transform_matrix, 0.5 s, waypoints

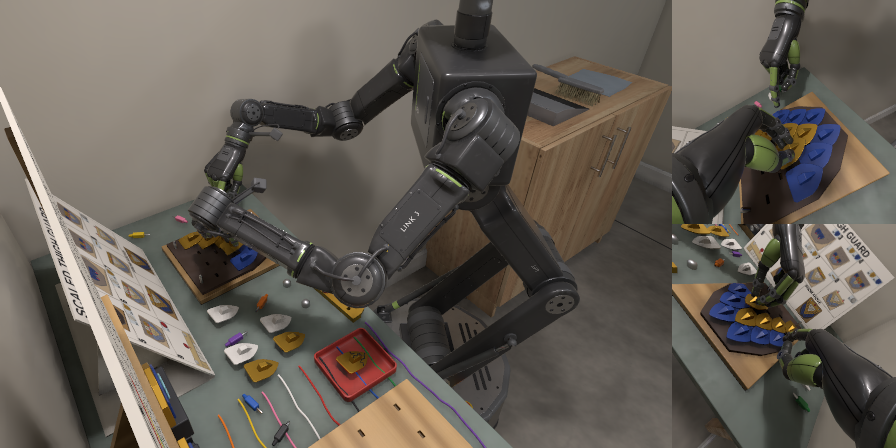R 552 -42 52, 5 9 -99, 51 85 10, 0, tips 33 78 94, 29 110 121, 5 40 64, -10 37 59, -22 38 55. L 523 114 60, -17 -17 -97, -54 84 -5, 6, tips 16 -36 125, 23 -57 125, 6 -57 126, -10 -43 56, -22 -42 51. Base. Camera 293 935 753, 0 -78 -63, -100 2 -2
right matrix: -0.860 0.508 0.054 0.552 0.511 0.855 0.090 -0.042 0.000 0.104 -0.995 0.052; gripper: 0.000; thumb: 0.033 0.078 0.094; index: 0.029 0.110 0.121; middle: 0.005 0.040 0.064; ring: -0.010 0.037 0.059; little: -0.022 0.038 0.055
left matrix: -0.822 -0.543 -0.174 0.523 -0.517 0.839 -0.171 0.114 0.238 -0.050 -0.970 0.060; gripper: 0.006; thumb: 0.016 -0.036 0.125; index: 0.023 -0.057 0.125; middle: 0.006 -0.057 0.126; ring: -0.010 -0.043 0.056; little: -0.022 -0.042 0.051
base: 0.000 0.000 0.000

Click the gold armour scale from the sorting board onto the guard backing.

right matrix: -0.860 0.508 0.054 0.551 0.511 0.855 0.089 -0.042 0.000 0.104 -0.995 0.052; index: 0.029 0.109 0.121; ring: -0.010 0.037 0.060; little: -0.022 0.037 0.055
left matrix: -0.844 -0.518 -0.139 0.521 -0.499 0.853 -0.150 0.114 0.196 -0.057 -0.979 0.052; gripper: 0.000; thumb: 0.016 -0.049 0.121; index: 0.023 -0.052 0.124; middle: 0.006 -0.051 0.123; ring: -0.010 -0.042 0.057; little: -0.021 -0.042 0.051
base: 0.001 0.000 0.000
